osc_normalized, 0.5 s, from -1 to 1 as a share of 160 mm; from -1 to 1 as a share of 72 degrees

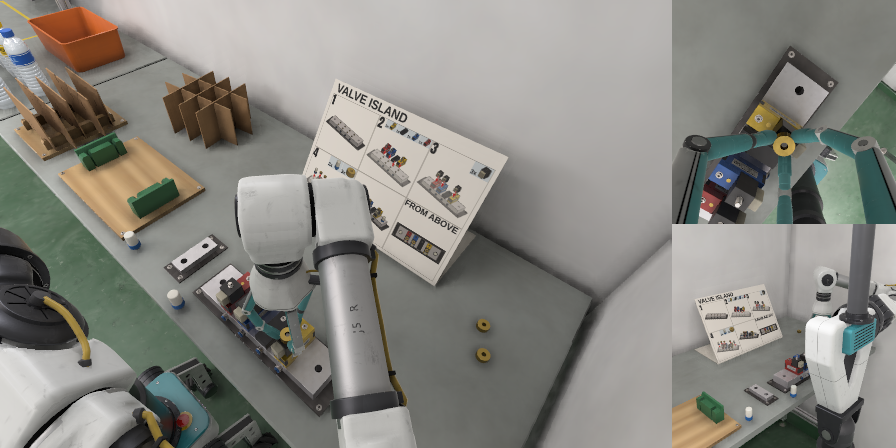R 299 -302 108, -2 1 -100, -100 -9 1, 19, tips 0 -16 199, 14 8 199, -14 9 200. Base. Camera 134 -532 696, 51 42 -75, 65 -76 2

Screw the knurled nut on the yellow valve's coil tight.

[-0.001, 0.002, -0.001, 0.001, 0.004, -0.596, 0.95, 0.000, -0.021, 0.005, 0.024, 0.021, 0.012, -0.026, 0.004, 0.013, 0.000, 0.000, 0.000]
